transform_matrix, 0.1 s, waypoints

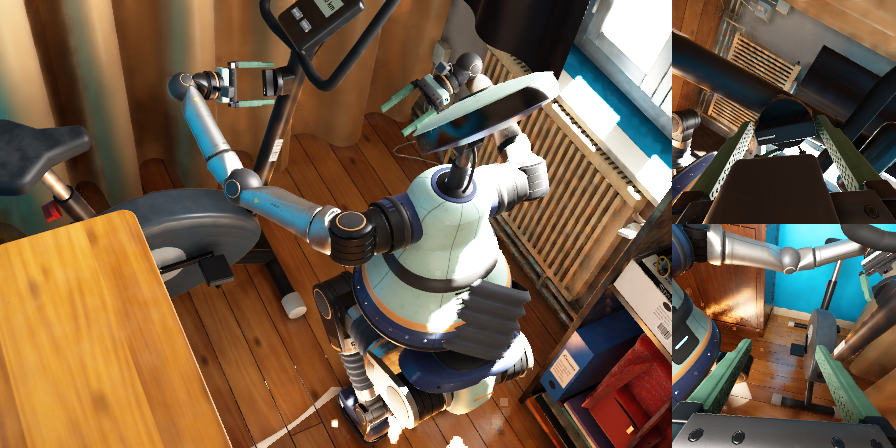R 355 -55 806, -9 90 -42, 99 12 4, 80. L 570 197 819, 0 -97 -24, 55 -21 81, 80. Camera -711 797 2072, 51 -35 -79, -44 -89 11
right matrix: -0.090 0.992 -0.093 0.355 0.414 0.122 0.902 -0.055 0.906 0.043 -0.422 0.806; gripper: 0.080
left matrix: 0.834 0.552 -0.003 0.570 0.132 -0.205 -0.970 0.197 -0.536 0.809 -0.244 0.819; gripper: 0.080

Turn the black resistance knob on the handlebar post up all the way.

right matrix: -0.090 0.992 -0.093 0.354 0.414 0.122 0.902 -0.055 0.906 0.043 -0.422 0.806
left matrix: 0.824 0.561 0.077 0.574 0.195 -0.154 -0.969 0.228 -0.531 0.814 -0.236 0.829
